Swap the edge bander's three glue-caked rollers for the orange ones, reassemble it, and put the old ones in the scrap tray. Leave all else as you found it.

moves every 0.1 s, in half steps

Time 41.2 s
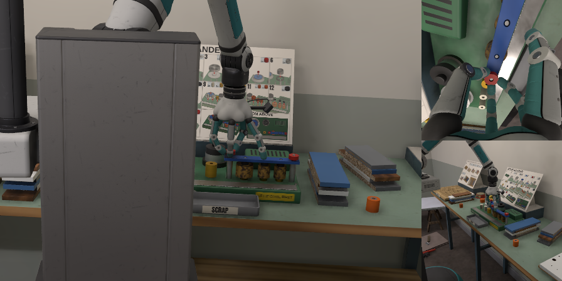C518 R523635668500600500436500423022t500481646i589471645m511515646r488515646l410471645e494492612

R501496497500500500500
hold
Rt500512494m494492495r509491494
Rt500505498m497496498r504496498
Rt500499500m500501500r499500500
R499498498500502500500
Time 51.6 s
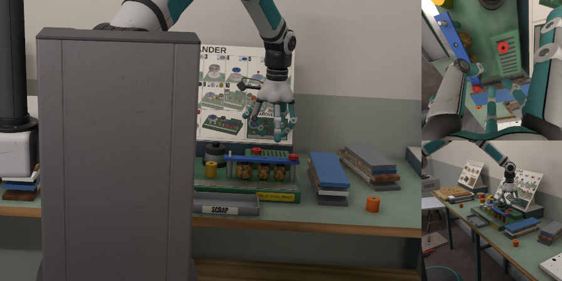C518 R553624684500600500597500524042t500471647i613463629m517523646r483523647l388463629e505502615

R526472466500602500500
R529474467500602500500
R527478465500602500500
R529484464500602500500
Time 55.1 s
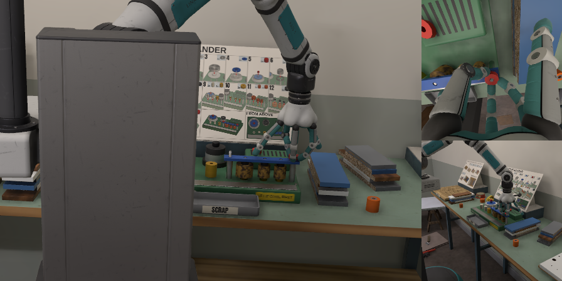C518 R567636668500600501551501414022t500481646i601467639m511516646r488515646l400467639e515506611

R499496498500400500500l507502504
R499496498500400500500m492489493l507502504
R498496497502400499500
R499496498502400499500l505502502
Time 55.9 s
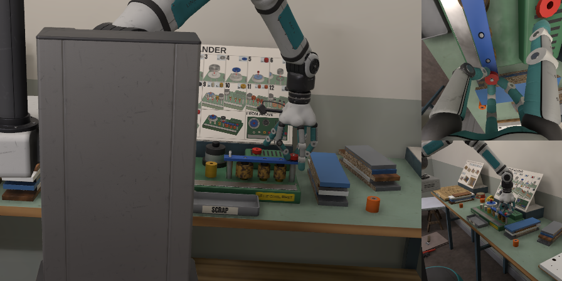C518 R567636668500600500587500549022t500481646i600467640m511516646r488515647l411471645e514506611

R499496498500402500500
R499496498500400500500
R498496497500400500500
R498496497500400500500r511489492
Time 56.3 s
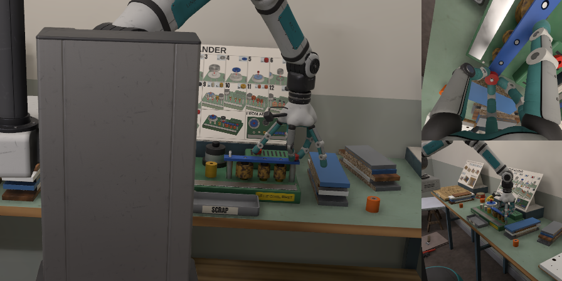C518 R567636668500600500530500596022t500481646i600467640m511516646r488516647l411471645e515507611

R498496497502400499500
R498496497502400499500
R498496497500400500500
R499496498500400500500
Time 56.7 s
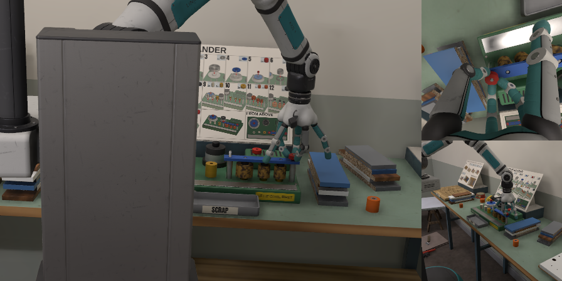C518 R567636668500600501455499589022t500481646i600467640m511516646r489516647l411471645e515506611

R499496498500400500500
R498496497499400498500
R498496497501400497500
R498496497502400499500
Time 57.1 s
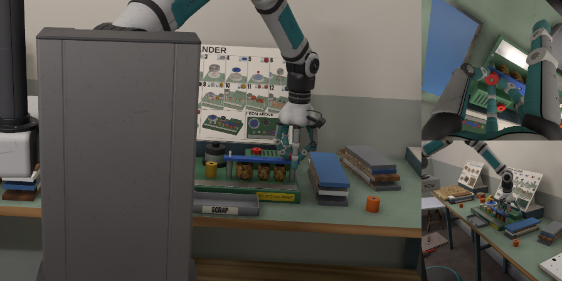C518 R567636668500600500409500541022t500481646i600467640m510516646r489516647l411471645e514506611

R498496497500400500500
R499496498500400500500
R499496498500400500500
R498496497500420500500
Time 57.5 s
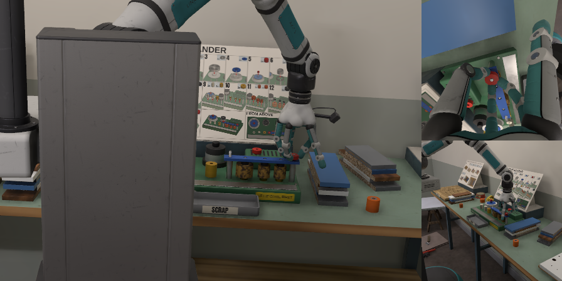C518 R567636668500600500410500457022t500481646i600467640m510516646r489516647l411471645e515507611

R498496497500460500500
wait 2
Rt500512493m495491495r508490493
Rt500505498m498496499r503496498
Rt500499500m500501500r500501500
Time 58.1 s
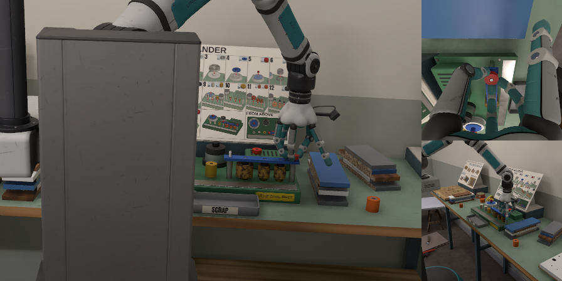C518 R567636668499600500418500442022t500481646i600467640m511516646r489516647l411471645e515506611

R499496498502508499500m500501500r500501500
R499498498500546500500r500501500
R499498498500584500500t500500499m501501499
R499498498500600500500t500498499i501500499m502502499r498502499l498499499
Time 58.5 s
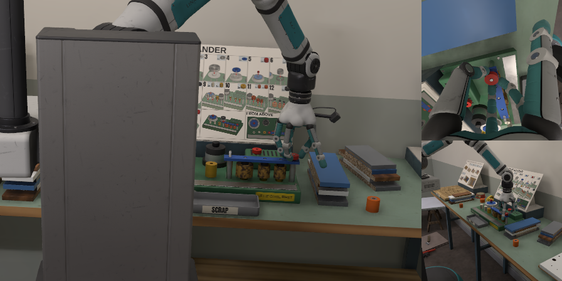C518 R567636668500600500404500473026t500479646i600467640m512517646r488518647l411471645e515506611

R499496498500602500500t500495500i504499497m503504500r496504500l492497496
R498498497500604500500i508498494r496505499l485495491
R498498497500604500500i509497493m502502501r498503500l486496492
R497498499500604500500i508497494r500501500l488496492
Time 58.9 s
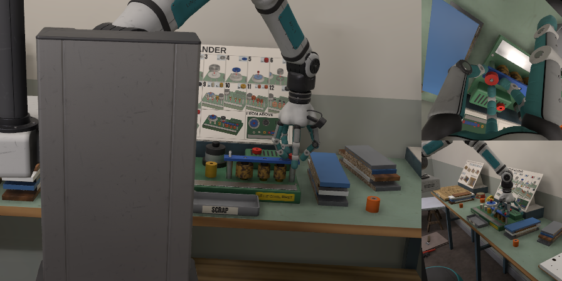C518 R567636668500600501413500550036t500475646i606466635m514521646r484522646l399467638e515506611

R497498499500602500500i505498495l491497493
R498498497500602500500i504499496r500499500l492498494
R498498497500604500500l494498495
R499496498501604502500
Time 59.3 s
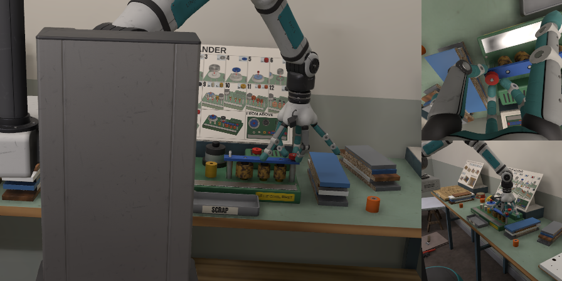C518 R567636668500600500465500594036t500474646i609465633m515521647r485521647l389464631e514506611

R499498498501602502500
R499498498500602500500
R498498497500604500500
R498496497500604500500
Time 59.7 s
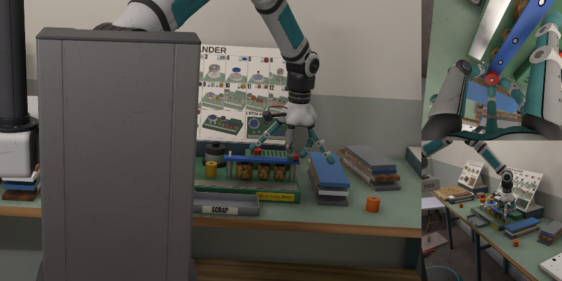C518 R567636668500600500552500586036t500474646i609465633m515521647r484521647l387463629e514506611

R499496498501602502500
R499498498501602502500
R499498498500604500500
R499498498500604500500
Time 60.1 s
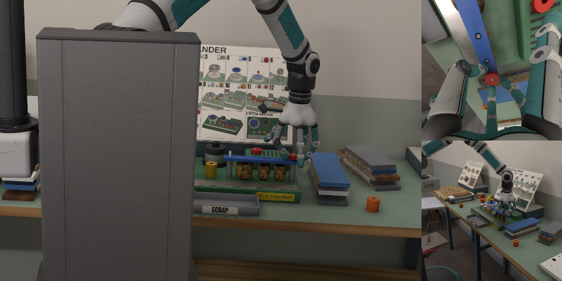C518 R567636668500600500597500523036t500474646i609465633m515521647r484521647l387463629e515506611

R499496498500602500500
R498498497500602500500
R498498497500604500500
R499498498500604500500
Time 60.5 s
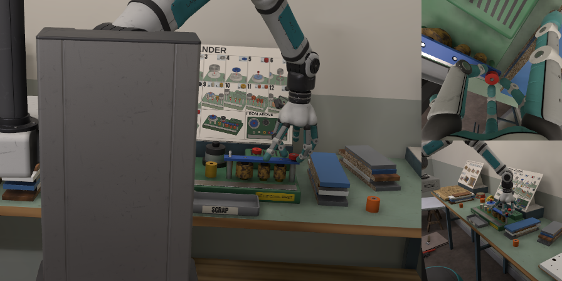C518 R567636668500600500585500447036t500474646i609465633m515521647r484521647l387463629e515506611

R499496498500602500500
R497496499500602500500
R498498497500604500500
R498498497500604500500
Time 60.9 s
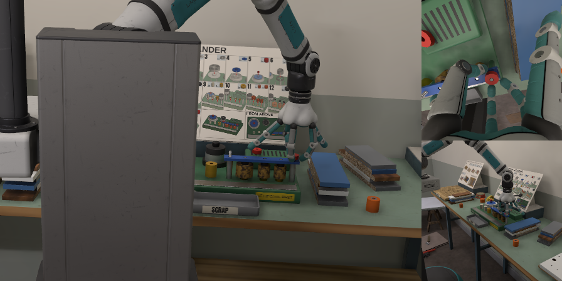C518 R567636668500600500521500402036t500474646i609465633m515521647r484521647l387463629e515507611

R499498498500602500500
R499498498502602499500
R498498497500576500500
R498496497500534500500
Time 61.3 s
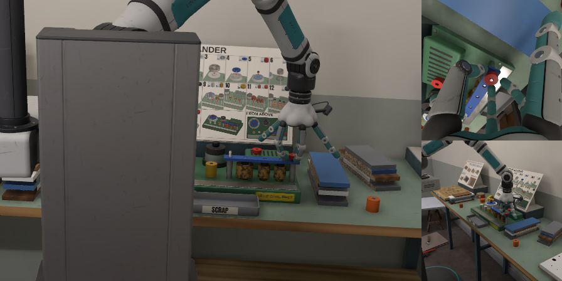C518 R567636668500600500452500412036t500474646i609465633m515521647r484521647l387463629e515506611

hold
hold
hold
R497498499t500503500m498497500r502497500
Rt500505500m497496500r503496500
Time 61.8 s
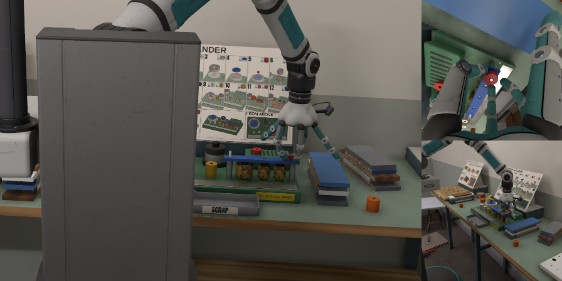C518 R567636668500600500449500414035t500475646i609465633m515521647r485521647l387463629e515506611

R499498498500498500500m497496500r503496500
R499498498500490500500t500505500m497496500r503496500
R498496497500456500500t500502500m499498500r502498500
R498496497499416498500t500504498m498496498r503497498l501500501
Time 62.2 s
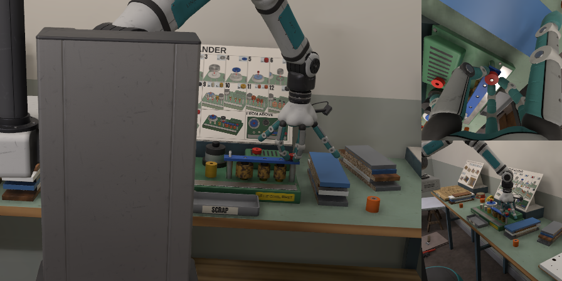C518 R567636668500600500463500407025t500479647i609465633m512517647r487517647l387463629e515506611

R499498498500400500500t500510494i501500499m495492495r506493495l503501503
R497498499500398500500t500516490i497501502m492488492r508489492l507502506
R499496498502396499500t500515492i495501504l507503506
R498496497502396499500i495501504r507490494l507503506
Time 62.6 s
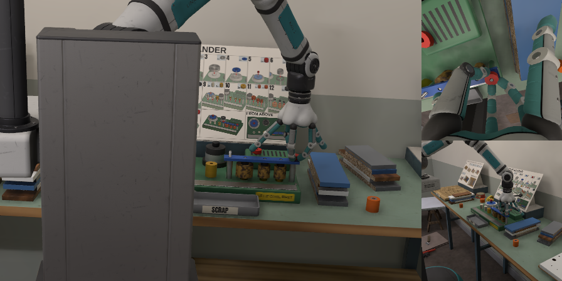C518 R567636668500600500540500408022t500481645i604467637m511516646r489516645l393465634e514506611

R498496497500396500500i497501502l506502505
R498496497500396500500l506502505
R498496497500398500500
R498496497500398500500i497501502
